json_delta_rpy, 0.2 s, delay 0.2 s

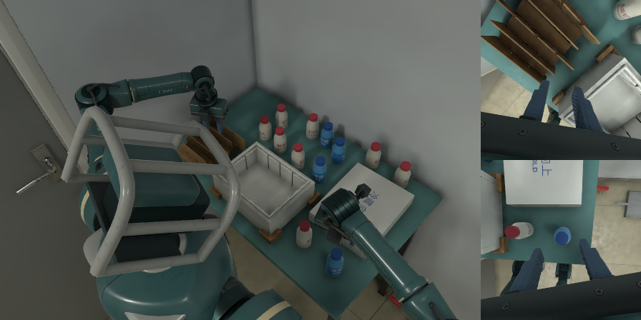R 408 -134 993, 25 7 -97, 27 -96 0, 52. L 448 410 972, 4 2 -100, 49 -87 0, 34. Base. Camera -46 -377 1883, 39 52 -76, 73 -68 -9

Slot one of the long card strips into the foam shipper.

{"left": {"position": {"x": 3.5, "y": 5.6, "z": -12.6}, "rotation": {"roll": -0.4, "pitch": 0.3, "yaw": 13.3}}}
